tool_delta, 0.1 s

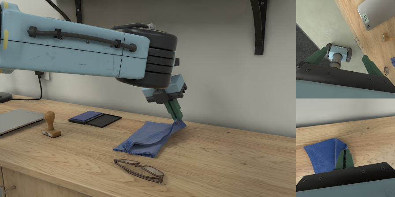R 79 282 868, 39 89 24, 85 -25 -47, 4. L -569 69 732, 0 100 0, 96 0 26, 110. Camera 1142, -1 26 97, 100 2 0

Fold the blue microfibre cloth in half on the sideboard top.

R515469487486505488496 L500500500
